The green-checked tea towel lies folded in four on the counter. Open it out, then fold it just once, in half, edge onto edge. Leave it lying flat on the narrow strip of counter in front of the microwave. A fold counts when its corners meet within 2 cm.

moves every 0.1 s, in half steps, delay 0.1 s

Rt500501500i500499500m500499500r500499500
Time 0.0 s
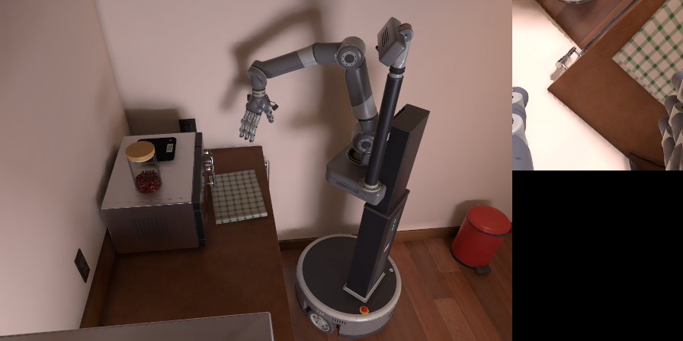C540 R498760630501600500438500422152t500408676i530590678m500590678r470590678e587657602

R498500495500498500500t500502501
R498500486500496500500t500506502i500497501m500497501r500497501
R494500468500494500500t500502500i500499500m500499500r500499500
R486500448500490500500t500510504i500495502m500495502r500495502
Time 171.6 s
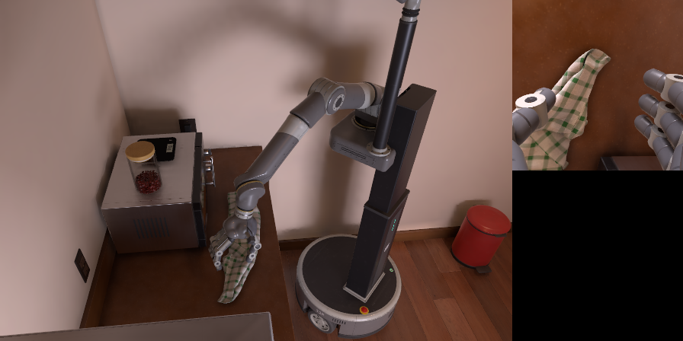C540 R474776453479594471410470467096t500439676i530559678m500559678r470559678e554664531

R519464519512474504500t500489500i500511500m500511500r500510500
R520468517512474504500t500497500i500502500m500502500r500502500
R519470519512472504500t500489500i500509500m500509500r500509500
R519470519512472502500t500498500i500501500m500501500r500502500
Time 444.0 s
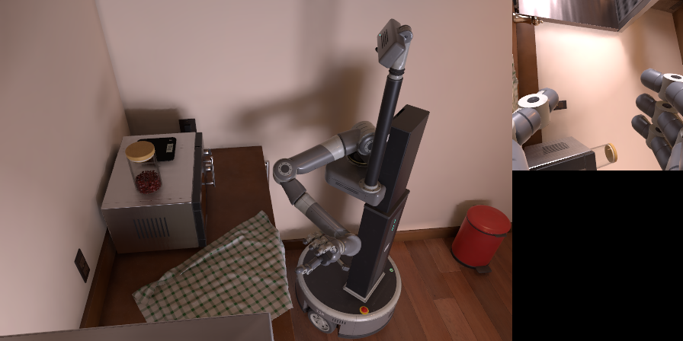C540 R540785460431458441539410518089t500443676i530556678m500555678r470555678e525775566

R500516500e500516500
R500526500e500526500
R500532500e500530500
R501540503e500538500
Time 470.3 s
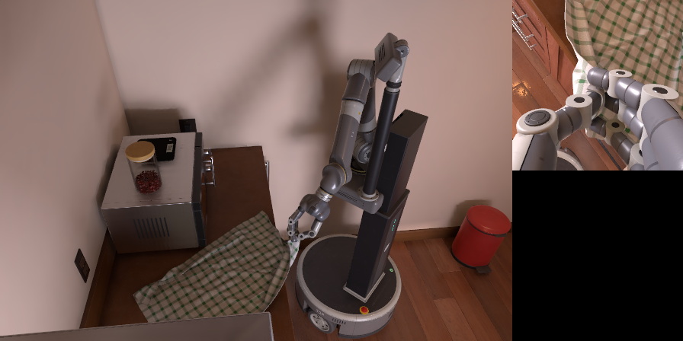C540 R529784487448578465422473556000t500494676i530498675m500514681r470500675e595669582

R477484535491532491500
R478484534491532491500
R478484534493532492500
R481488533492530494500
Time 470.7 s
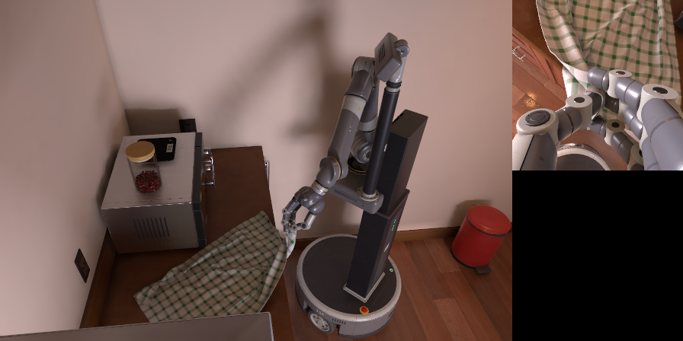C540 R525781496446579472436483575000t500494676i530498675m500514681r470500675e600667584

R481490533492530494500
R482492531491528495500
R483496529489526494500
R483502529489526494500
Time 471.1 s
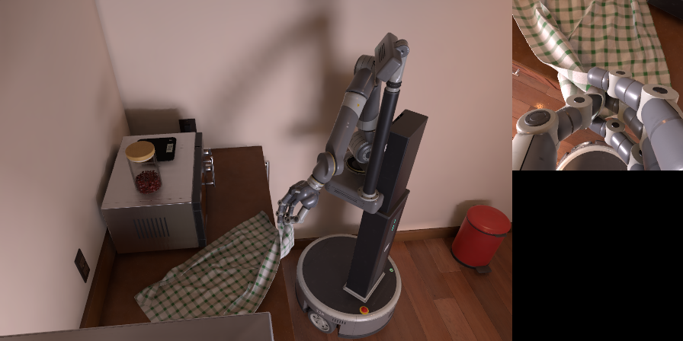C540 R521779503444580479454491588000t500494676i530498675m500514681r470500675e603667585

R482504531491526495500
R481506533489526494500
R479510532487528495500
R476512533487530495500
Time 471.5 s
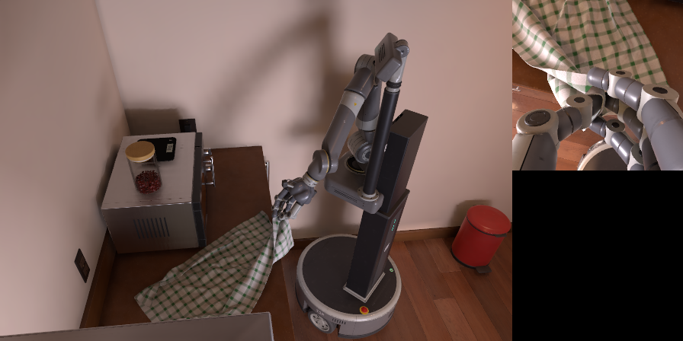C540 R517780511444581483473501596000t500494676i530498675m500515681r470500675e603667586

R475516535487530495500
R477518535487530495500
R475518535487530495500
R476520533487530495500
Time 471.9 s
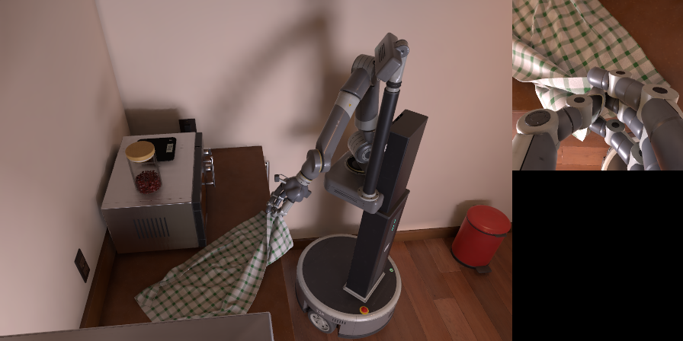C540 R512784519443581488496512599000t500494676i530498675m500515681r470500675e601667586

R476520533488528498500
R477520531488526498500
R479520532488526498500
R480518530489524499500
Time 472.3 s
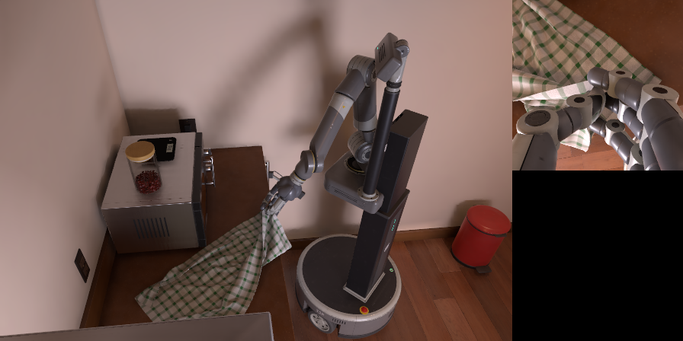C540 R507789526443582491517522596000t500494676i530498675m500515681r470500675e597668586

R484514526492520498500
R489512521492516498500
R489510517494514499500
R491508513496510500500
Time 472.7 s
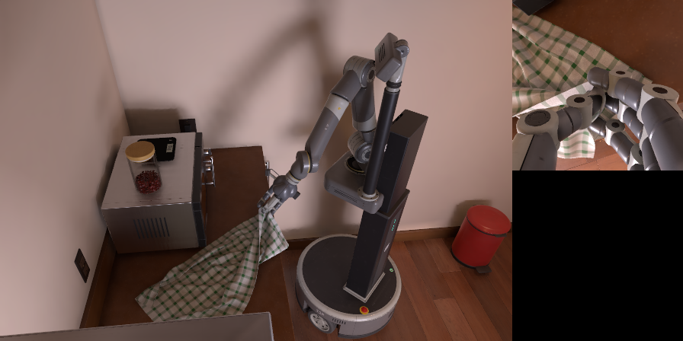C540 R504792531443582494530528591000t500494676i530498675m500515681r470500675e594668586

R494504508497506501500
hold
hold
R500500500
hold
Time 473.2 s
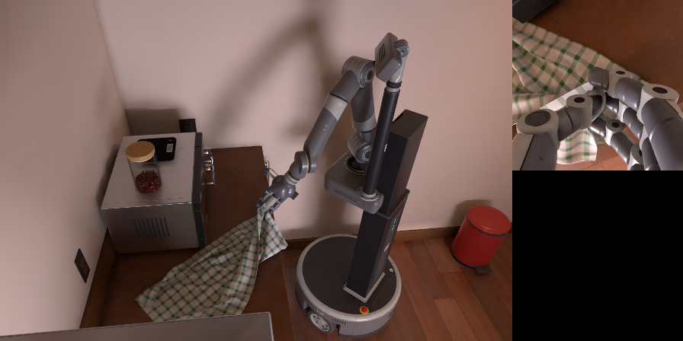C540 R503794533443582495535530589000t500494676i530498675m500515681r470500675e593669586

hold
R499500502503502499500
R498500504504504500500
R497502505509504500500
R496504507513506500500
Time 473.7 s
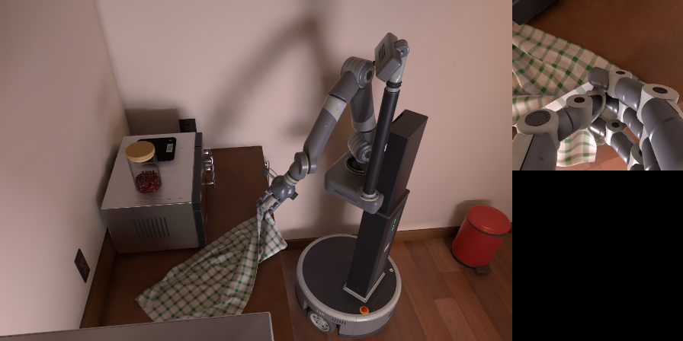C540 R502794534443582498537528589000t500494676i530498675m500515681r470500675e592669586

R495506509517508502500
R493506510521508504500
R491508509521508502500
R491510509521510502500
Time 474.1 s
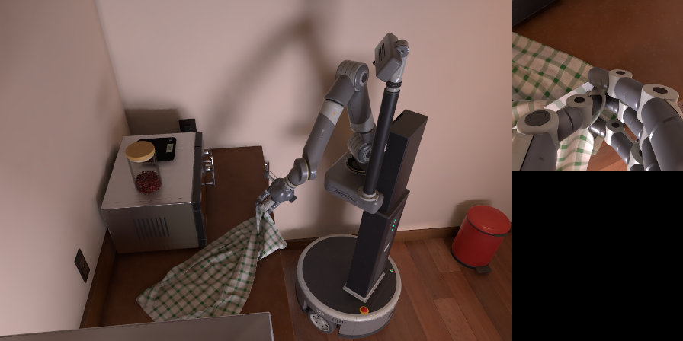C540 R501795536442580512541516590000t500494676i530498675m500515681r470500675e586671583

R491510509523510503500
R492508507521508504500
R493508505519508503500
R494508503517506502500
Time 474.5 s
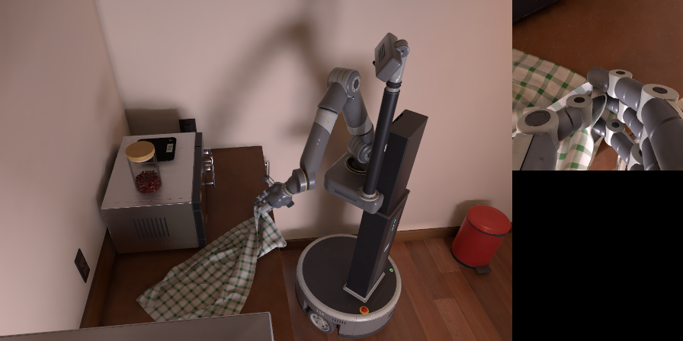C540 R499796538442576529547503588000t500494676i530498675m500515681r470500675e578675578

R496512500515504501500
R497516496513504500500
R497518496514506498500
R498522499513506497500
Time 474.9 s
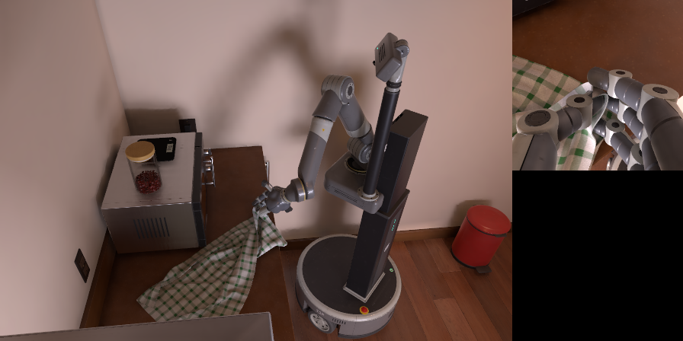C540 R498798538443573538550494587000t500494676i530498675m500515681r470500675e572679572

R500522500511504497500
R500518500509504496500
R498514499506504497500
R498512499505502498500
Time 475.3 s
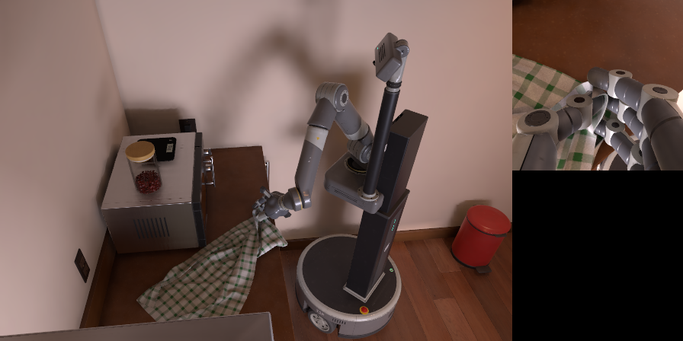C540 R498803538447571547553484583000t500494676i530498675m500515681r470500675e566684566

hold
hold
hold
hold
hold
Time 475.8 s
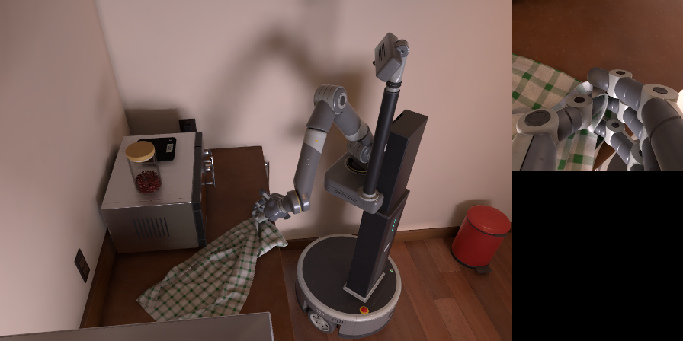C540 R498804538447570548553483583000t500494676i530498675m500515681r470500675e565686565

R500504500
R500508500
R500512500
R502510501
R502510501
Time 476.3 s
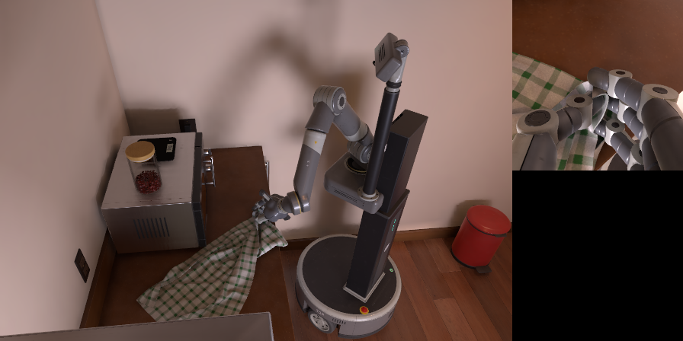C540 R498805538447570548553483583000t500494676i530498675m500515681r470500675e564686564

R500512500
R500510500
R500506500
R500504500
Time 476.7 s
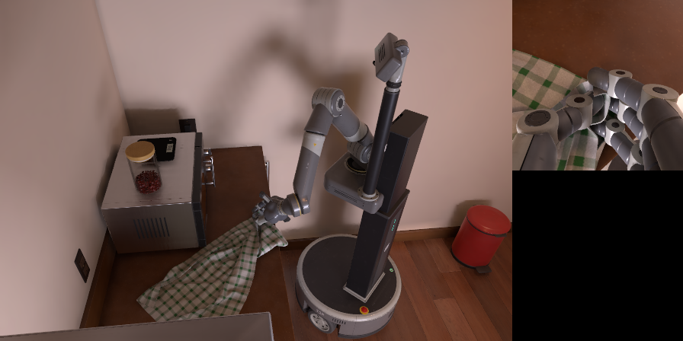C540 R498808538447570548553483583000t500494676i530498675m500515681r470500675e563687563

R501504498
R500500500
R500500500
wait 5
R501500498
R501502498
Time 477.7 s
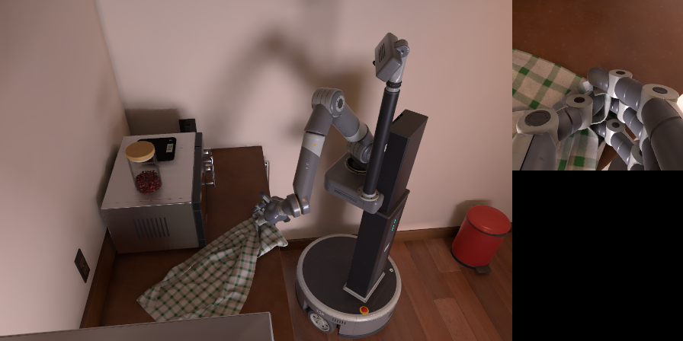C540 R498808538447570548553483583000t500494676i530498675m500515681r470500675e563688563

hold
hold
R500504500
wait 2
R499502502
R500502504
R497502510500498500500
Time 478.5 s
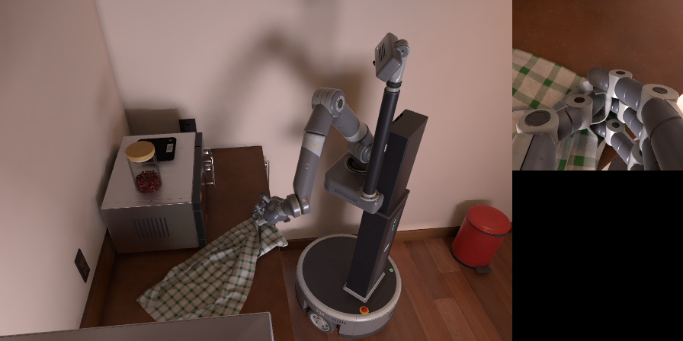C540 R498808538447570548553483583000t500494676i530498675m500515681r470499675e563688563

R492502516
R488502523500496500500
R487502529500494500500
R485502533500494500500
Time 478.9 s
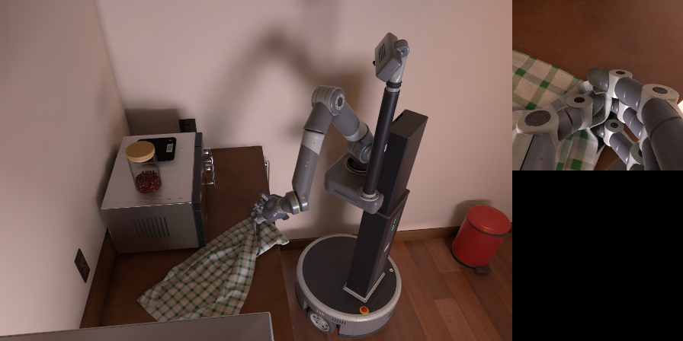C540 R496809541446570547551483584000t500494676i530498675m500515681r470497674e563687565

R486502536500494500500
R483502536500492500500
R485502537500492500500
R483502536500494500500r500503502
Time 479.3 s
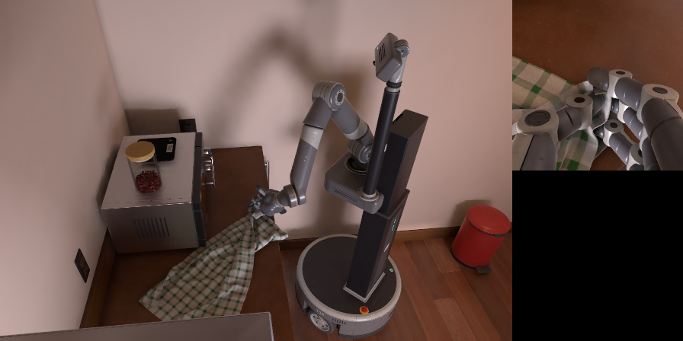C540 R493809547444571544547483587000t500494676i530498675m500515681r470497674e564684570

R484502535500494500500
R486502531502494501500
R488502528502496501500
R491502522500496500500
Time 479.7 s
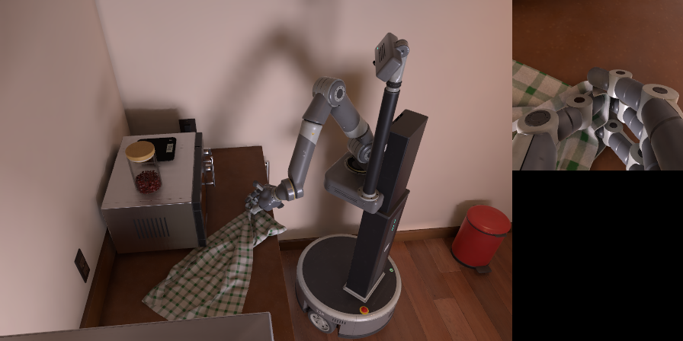C540 R490809554442571541543483589000t500495676i530498675m500515681r470496673e565683574

R494502517
R496502512
hold
hold
